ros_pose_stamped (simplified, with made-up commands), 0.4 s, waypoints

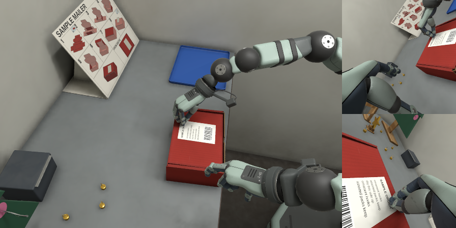R 706 -28 855, 12 8 -99, 81 57 15, 0, tips 11 37 105, 18 42 105, 4 43 106, -10 42 103. L 563 217 952, 24 -9 -97, -91 33 -26, 81, tips 12 11 103, 20 -85 105, 6 -90 105, -9 -34 55. Base. Camera 634 539 1504, 13 -67 -73, -98 -21 2
right_pose: {position: {x: 0.7057, y: -0.0285, z: 0.8547}, orientation: {x: 0.461, y: 0.884, z: 0.064, w: 0.035}}
right_gripper: {position: 0.0000}
right_thumb: {thumb_x: 0.0108, thumb_y: 0.0371, thumb_z: 0.1046}
right_index: {index_x: 0.0178, index_y: 0.0421, index_z: 0.1055}
right_middle: {middle_x: 0.0037, middle_y: 0.0425, middle_z: 0.1057}
right_ring: {ring_x: -0.0105, ring_y: 0.0418, ring_z: 0.1026}
left_pose: {position: {x: 0.5626, y: 0.2171, z: 0.9523}, orientation: {x: -0.568, y: 0.812, z: -0.107, w: 0.075}}
left_gripper: {position: 0.0806}
left_thumb: {thumb_x: 0.0124, thumb_y: 0.0109, thumb_z: 0.1031}
left_index: {index_x: 0.0196, index_y: -0.0854, index_z: 0.1055}
left_middle: {middle_x: 0.0056, middle_y: -0.0897, middle_z: 0.1051}
left_ring: {ring_x: -0.0087, ring_y: -0.0339, ring_z: 0.0553}
base: {forward: 0.0000, left: 0.0000, turn_left: 0.000}

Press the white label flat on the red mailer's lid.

right_pose: {position: {x: 0.7057, y: -0.0281, z: 0.8539}, orientation: {x: 0.461, y: 0.885, z: 0.063, w: 0.033}}
right_thumb: {thumb_x: 0.0131, thumb_y: 0.0403, thumb_z: 0.1033}
right_index: {index_x: 0.0171, index_y: 0.0394, index_z: 0.1046}
right_middle: {middle_x: 0.0031, middle_y: 0.0399, middle_z: 0.1048}
left_pose: {position: {x: 0.5629, y: 0.2167, z: 0.9520}, orientation: {x: -0.569, y: 0.812, z: -0.107, w: 0.074}}
left_thumb: {thumb_x: 0.0125, thumb_y: 0.0101, thumb_z: 0.1033}
left_index: {index_x: 0.0199, index_y: -0.0887, index_z: 0.1043}
left_middle: {middle_x: 0.0055, middle_y: -0.0899, middle_z: 0.1051}
left_ring: {ring_x: -0.0087, ring_y: -0.0339, ring_z: 0.0554}
